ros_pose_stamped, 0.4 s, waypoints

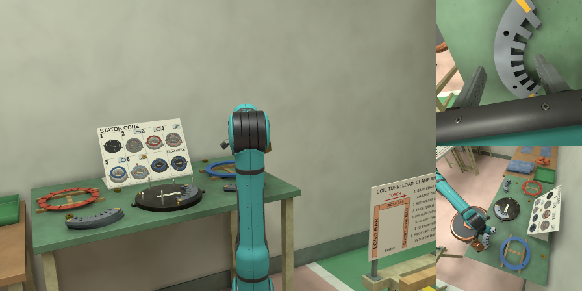R 453 -263 80, 0 1 -100, 100 -8 0, 69. Base. Camera -961 764 641, 82 -52 -24, -55 -84 -5
pose: {position: {x: 0.4526, y: -0.2630, z: 0.0800}, orientation: {x: -0.736, y: -0.677, z: -0.005, w: 0.003}}
gripper: {position: 0.0695}
base: {forward: 0.0000, left: 0.0000, turn_left: 0.000}

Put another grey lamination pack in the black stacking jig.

pose: {position: {x: 0.4470, y: -0.2811, z: 0.0707}, orientation: {x: -0.761, y: -0.649, z: -0.001, w: 0.000}}
base: {forward: -0.0002, left: -0.0001, turn_left: 0.000}
